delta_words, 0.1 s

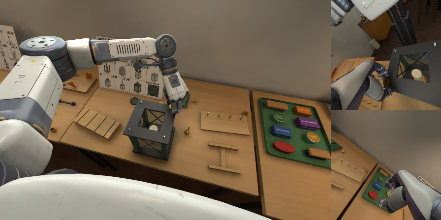R 482 347 187, 0 100 0, 26 0 97, 22, tips 15 21 124, 15 73 125, 6 43 74, -10 40 66, -21 40 59. L 25 469 346, 0 100 0, -43 0 90, 30, tips 16 -24 124, 24 -69 125, 7 -70 125, -10 -40 65, -22 -39 60. Base. Head 14 55. Camera 1454, 0 82 57, 100 0 0

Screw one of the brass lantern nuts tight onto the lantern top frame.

R right 0 close 1t500500500i500500500m500501500r500500499l500500500 L right 0 ccw 3 open 1t500500500i500501500m500501500r500500500l500500500 B500500500
